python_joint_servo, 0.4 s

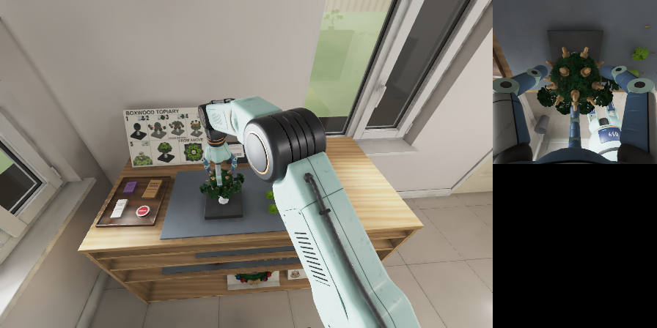R joints -8 40 65 -1 66 144, 603 88 980, 0 0 -100, -71 -70 0, 90, tips 0 -55 147, 46 27 147, -45 26 146. Torso joints 269. Base. Head -20 42. Camera 52 181 1526, 70 -25 -67, -34 -94 0
arm.servo_j([-0.144, 0.701, 1.140, -0.022, 1.158, 2.518])
arm.gripper.move(0.090)
arm.move_thumb(0.000, -0.055, 0.147)
arm.move_index(0.046, 0.027, 0.147)
arm.move_middle(-0.045, 0.026, 0.146)
torso.move(0.269)
base.move(0.000, 0.000, 0.000)
head.move(-0.349, 0.734)

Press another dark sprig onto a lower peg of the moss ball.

arm.servo_j([-0.144, 0.712, 1.150, -0.022, 1.137, 2.518])
arm.move_thumb(0.000, -0.054, 0.147)
arm.move_middle(-0.046, 0.027, 0.146)
head.move(-0.346, 0.735)
